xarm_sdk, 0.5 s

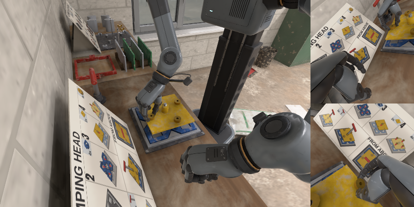R 613 57 862, 0 1 -100, 100 -6 0, 9, tips 13 27 123, 25 62 125, 6 44 67, -13 40 59. L 686 327 915, 0 0 -100, -57 82 0, 24, tips 17 -19 124, 26 -74 125, 6 -44 75, -13 -41 66. Camera 906 402 1324, -51 -55 -66, -75 66 2
right.set_servo_cartesian([612.8, 56.8, 861.6, 179.9, -0.7, 86.7])
right.set_gripper_position(84)
right.move_thumb(13.4, 27.0, 123.4)
right.move_index(24.8, 61.8, 124.7)
right.move_middle(5.6, 44.2, 67.2)
right.move_ring(-13.3, 40.5, 59.2)
left.set_servo_cartesian([685.9, 326.8, 914.9, 179.9, 0.0, -145.2])
left.set_gripper_position(210)
left.move_thumb(16.7, -18.6, 123.6)
left.move_index(26.0, -73.7, 124.6)
left.move_middle(5.6, -43.7, 74.7)
left.move_ring(-13.1, -40.5, 66.3)

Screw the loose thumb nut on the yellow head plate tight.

right.set_servo_cartesian([609.3, 60.7, 863.1, 179.8, -0.1, 28.1])
right.set_gripper_position(0)
right.move_thumb(20.5, 46.1, 118.3)
right.move_index(23.9, 46.8, 119.2)
right.move_middle(5.6, 45.2, 63.6)
right.move_ring(-13.3, 41.4, 57.3)
left.set_servo_cartesian([685.8, 327.9, 914.8, 179.9, 0.0, -145.1])
left.set_gripper_position(213)
left.move_thumb(16.6, -18.8, 123.6)
left.move_index(25.7, -73.6, 124.6)
left.move_middle(5.6, -43.7, 74.8)
left.move_ring(-13.3, -40.5, 66.4)
